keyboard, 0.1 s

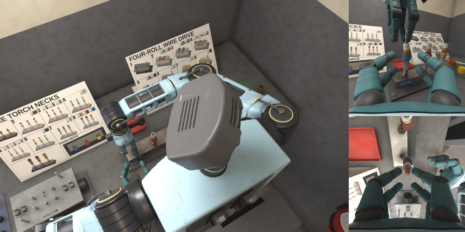R -200 899 398, 0 100 0, 48 0 -88, 18, tips 18 -17 131, 19 17 131, -19 17 131, -19 -17 131. L -173 959 336, -11 -22 97, 99 0 11, 42, tips 19 29 131, 19 -30 132, -19 -29 131, -19 29 131. Base. Camera 1079, -2 86 50, 100 2 0

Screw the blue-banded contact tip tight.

R> d2 s2 q9 L> x1
